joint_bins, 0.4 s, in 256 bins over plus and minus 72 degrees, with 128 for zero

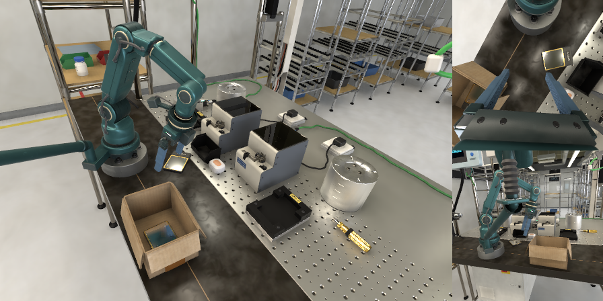R joints 12 18 102 3 78 5, 186 -68 114, -30 12 -95, 32 95 2, 80. Camera 418 -604 578, -11 80 -60, 98 19 8

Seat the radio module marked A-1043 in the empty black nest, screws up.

147 136 142 159 119 140 255
